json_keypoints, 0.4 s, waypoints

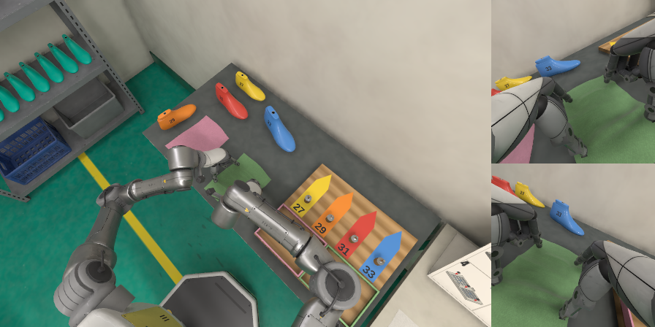R 570 157 35, 6 22 -97, 99 -14 3, 63, tips 10 -3 135, 16 106 136, 6 47 80, -11 43 71. L 587 270 34, -1 -23 -97, -99 14 -2, 63, tips 10 4 134, 17 -103 137, 6 -47 80, -11 -44 71. Base. Camera 386 -86 978, 26 31 -91, 65 -76 -7
{"right": {"points": [562.6, 130.2, 152.3, 528.6, 162.3, 34.2, 610.8, 150.7, 36.7], "thumb": [9.8, -2.9, 134.5], "index": [16.2, 105.7, 136.2], "middle": [6.4, 47.1, 79.9], "ring": [-11.0, 43.2, 70.8]}, "left": {"points": [587.9, 297.2, 150.6, 545.5, 275.6, 32.8, 627.8, 264.1, 34.7], "thumb": [9.6, 4.3, 134.2], "index": [16.5, -103.2, 136.8], "middle": [6.4, -47.0, 80.1], "ring": [-11.0, -43.6, 70.8]}, "base": [0.0, 0.0, 0.000]}

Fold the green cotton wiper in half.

{"right": {"points": [567.5, 129.8, 151.5, 539.8, 159.9, 34.1, 604.3, 152.2, 34.9], "thumb": [12.5, 10.9, 134.0], "index": [16.2, 93.5, 135.5], "middle": [6.4, 47.6, 80.2], "ring": [-11.0, 42.8, 71.1]}, "left": {"points": [588.2, 298.0, 149.8, 553.1, 275.3, 32.4, 619.8, 267.5, 33.2], "thumb": [12.3, -10.1, 134.0], "index": [16.5, -96.4, 135.6], "middle": [6.3, -47.1, 80.7], "ring": [-11.0, -43.6, 71.8]}, "base": [0.1, 0.0, 0.000]}
